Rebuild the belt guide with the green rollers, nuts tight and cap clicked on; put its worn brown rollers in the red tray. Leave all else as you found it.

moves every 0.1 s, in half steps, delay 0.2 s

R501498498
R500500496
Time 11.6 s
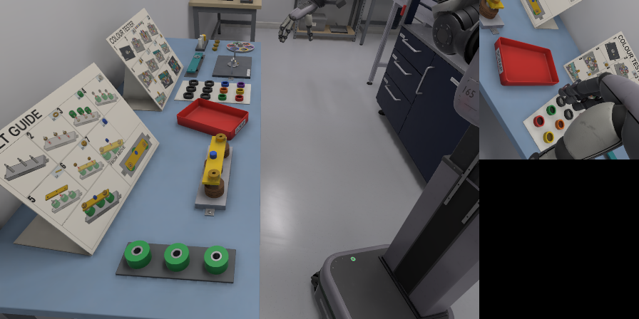C540 R545581508503600501402503480081t513490603i518589604m503589605r489590602e599494461

R493500491499498502500
R482504480497494507500
R466508467495490513500e491508505
R450512452493486519500e485512505
R437512438492484525500e481514505
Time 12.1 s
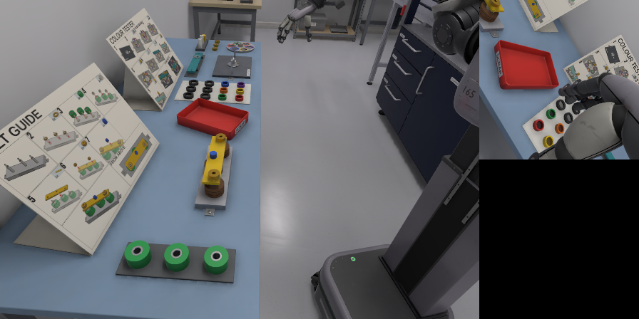C540 R542582505499600500403499478081t513490603i518589604m503589605r489590602e599494461

R425512424490482530500e481516510
R417510411488482536500e480518511
R413510400486482540500e478522513
R408504392487484544500e477526514
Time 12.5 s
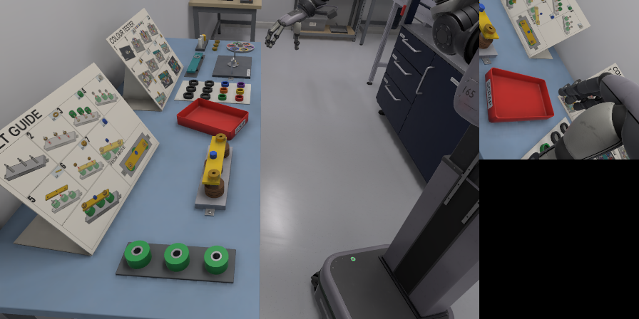C540 R529584492483598493407482468081t513490603i518589604m503590605r489590602e596497462

R406500386485488548500e475528514
R406492385486496550500e474530516
R411488384485502552500e474534516
R417482389486510550500e475534518
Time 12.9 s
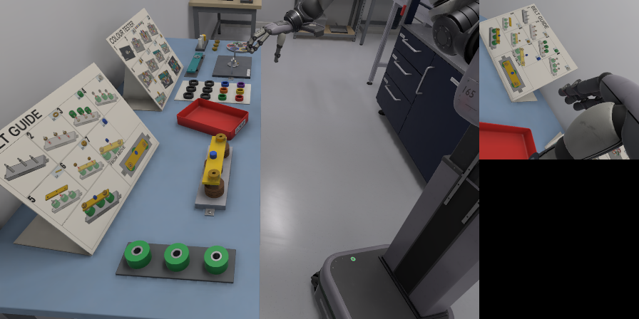C540 R512584473458589483419454464081t513490603i518589604m503590605r489590602e591501464

R425478397486518546500e475538518
R432478406489526539500e477538519
R443480417490534530500e478538517
R456486426492540520500e480538518
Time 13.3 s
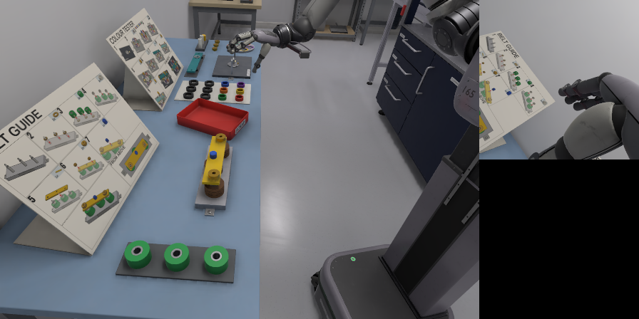C540 R498580455433572481432431475081t513490603i518589604m503590605r489590602e587507467

R470492436493542508500e483538517
R483500441495542496500e486538518
R496508445498540484500e487538516
R511516446500536472500e491536518
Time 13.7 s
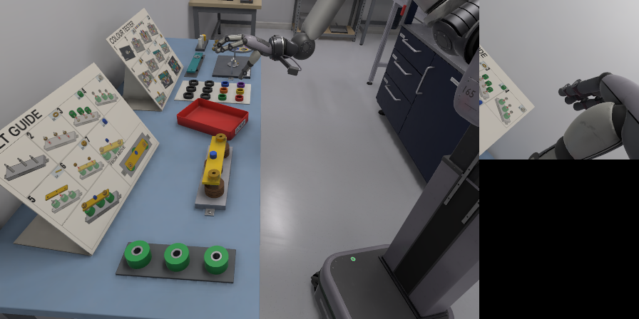C540 R492578444425566496434425495081t513490603i518589604m503590605r489590602e584514470

R524520447502528464500e493534519
R535522445501520455500e497532518
R545520443502512451500e499530519
R554516440501504449500e500530517
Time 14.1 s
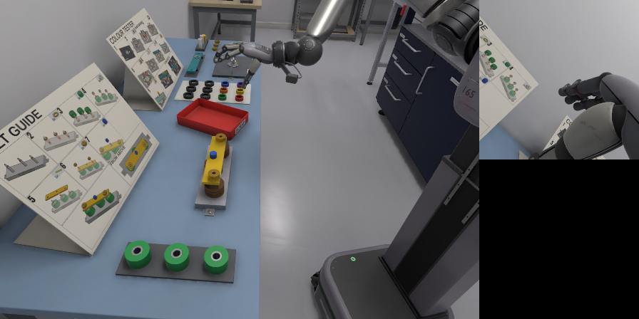C540 R495582435440580509421439509081t513490603i518589604m503590605r489590602e582520473

R561512439501494449500e501526518
R566506438499486450500e505524519
R568500439498480452500e505520515
R566494443498476456500e505520515
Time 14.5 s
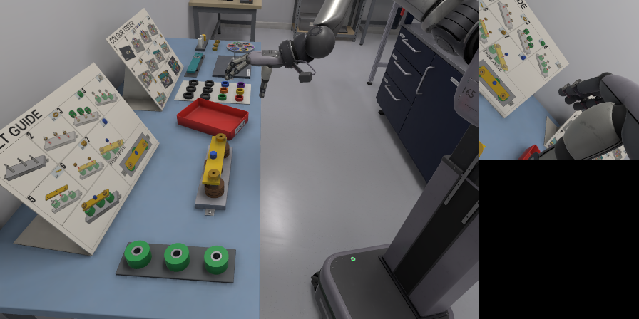C540 R505585425467594509406466508081t513490603i518589604m503590605r489590602e582524475

R564488448499474461500e506518513
R560484453496474466500e506518513
R555484460496476473500e504516510
R548484467496478479500e505510509
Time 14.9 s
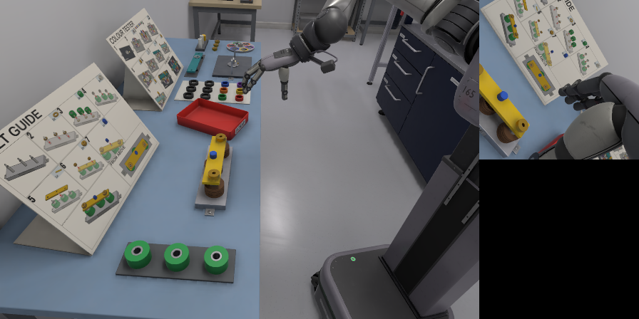C540 R517585415490599505401490494081t513490603i518589604m503590605r489590602e583528478

R539486473496482483500e505508509
R530488480496486488500e504506506
R519490486497490490500e502506505
R509494493
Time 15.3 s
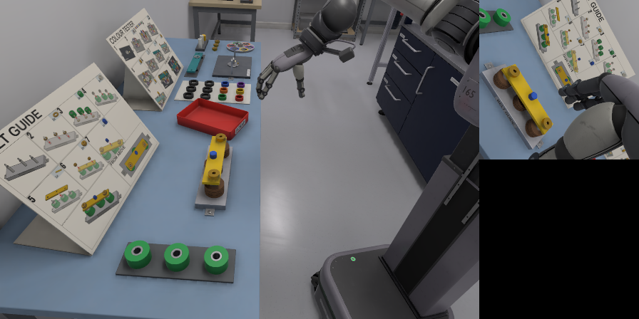C540 R524583410501600502402501482081t513490603i518589604m503590605r489590602e584529479

hold
hold
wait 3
R503498497
hold
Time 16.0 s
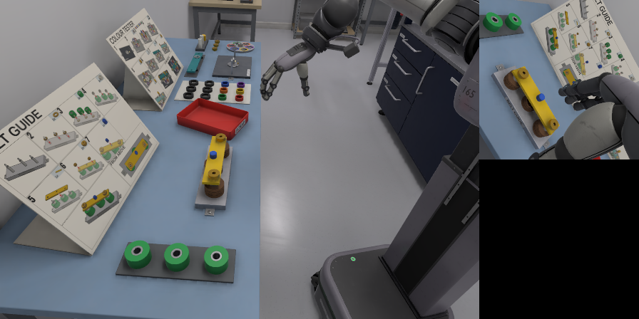C540 R525582409503600501402503480081t513490603i518589604m503590605r489590602e584530479

hold
R501498496
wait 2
B502501499
B508505494
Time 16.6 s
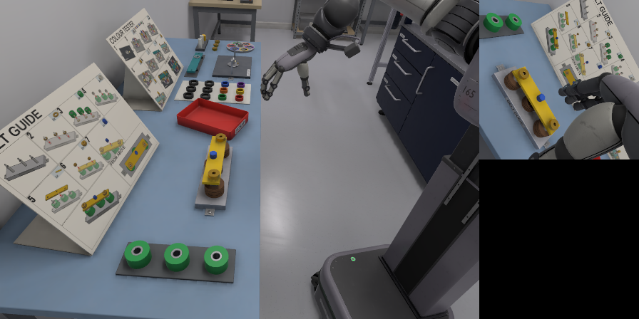C540 R525582409503600501402503480081t513490603i518589604m503590605r489590602e584530479

B519511486
B530517478
B540523471
B548527465
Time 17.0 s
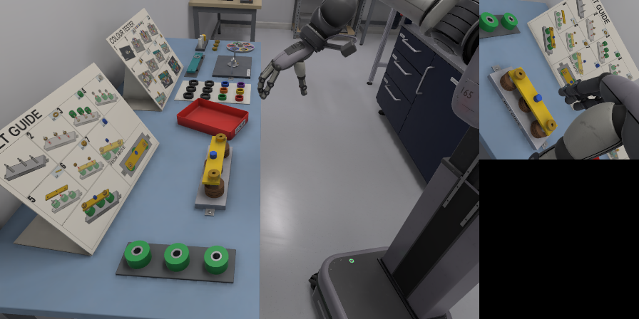C540 R521582409503600501401503484081t513490603i518589604m503590605r489590602e580529476

B554530461
B557531459
B557531459
B555530460
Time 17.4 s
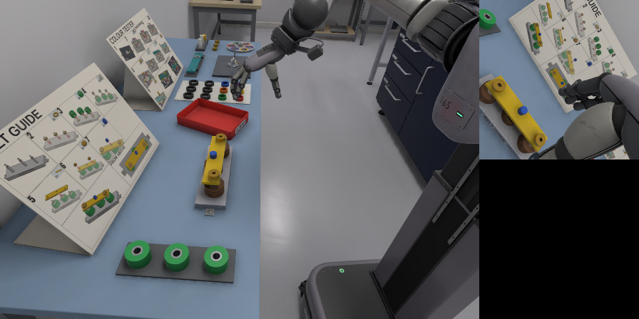C540 R500582407503600501400503496081t513490603i518589604m503590605r489590602e571530468

B551528464
B544525469
B534520475
B523514482
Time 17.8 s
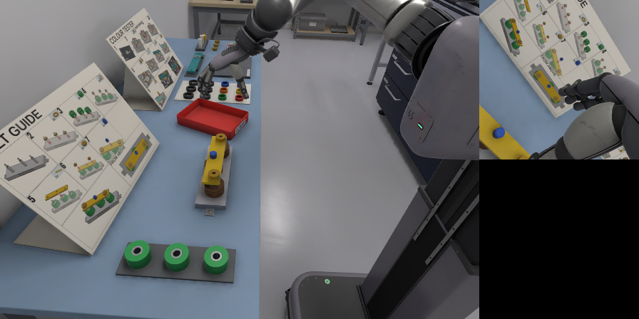C540 R485582408504600500400504505081t513490603i518589604m503590605r489590602e560530461

B512507490
hold
hold
hold
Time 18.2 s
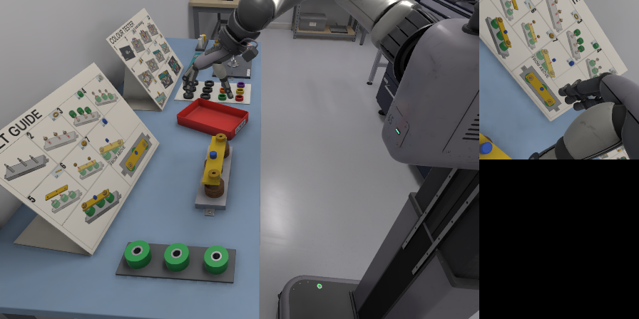C540 R481582409503600500400503509081t513490603i518589604m503590605r489590602e557530459

hold
hold
hold
hold
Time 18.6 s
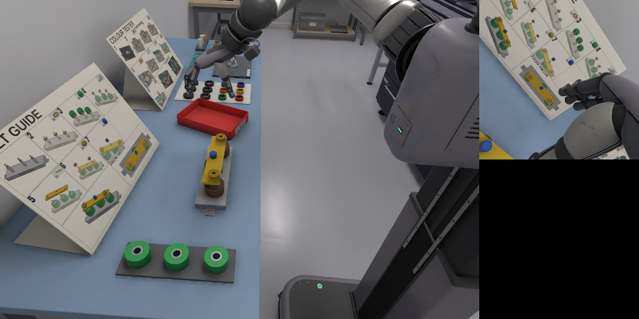C540 R481582409503600500400503509081t513490603i518589604m503590605r489590602e557530459

hold
R500504498
R500516498e500518500
R500534498e500534500
